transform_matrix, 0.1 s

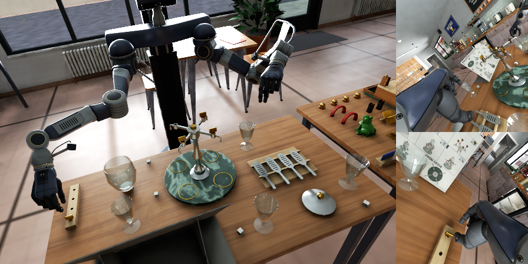R 639 -537 105, 8 0 -100, 100 -3 8, 13, tips 15 27 124, 15 67 126, 6 44 74, -10 40 66, -21 39 60. L 578 270 282, 36 -35 -86, -61 61 -50, 48, tips 15 -4 124, 15 -89 125, 6 -43 74, -10 -40 66, -21 -39 59. Base. Camera 1288 -164 765, -78 18 -61, 30 95 -10
right matrix: 0.027 0.996 0.085 0.639 1.000 -0.027 -0.002 -0.537 0.000 0.085 -0.996 0.105; gripper: 0.013; thumb: 0.015 0.027 0.124; index: 0.015 0.067 0.126; middle: 0.006 0.044 0.074; ring: -0.010 0.040 0.066; little: -0.021 0.039 0.060
left matrix: -0.704 -0.614 0.357 0.578 -0.710 0.608 -0.355 0.270 0.001 -0.503 -0.864 0.282; gripper: 0.048; thumb: 0.015 -0.004 0.124; index: 0.015 -0.089 0.125; middle: 0.006 -0.043 0.074; ring: -0.010 -0.040 0.066; little: -0.021 -0.039 0.059
base: 0.000 0.000 0.000

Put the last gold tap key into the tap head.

right matrix: 0.029 0.996 0.089 0.641 1.000 -0.028 -0.006 -0.544 -0.004 0.089 -0.996 0.071; index: 0.015 0.066 0.125; ring: -0.010 0.040 0.065
left matrix: -0.704 -0.614 0.357 0.578 -0.710 0.608 -0.355 0.271 0.001 -0.503 -0.864 0.282; gripper: 0.047; little: -0.021 -0.039 0.060
